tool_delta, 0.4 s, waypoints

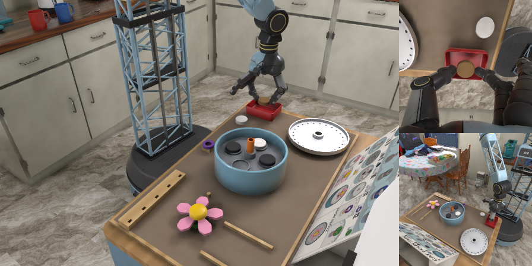R 210 586 1040, 0 100 1, -82 0 58, 40, tips 0 -32 176, 30 113 165, 0 31 178, -30 112 168. Camera 666, -2 58 82, 100 4 0

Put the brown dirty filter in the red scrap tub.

R499500509500500500485t500502500i500500501m500497499r500506495
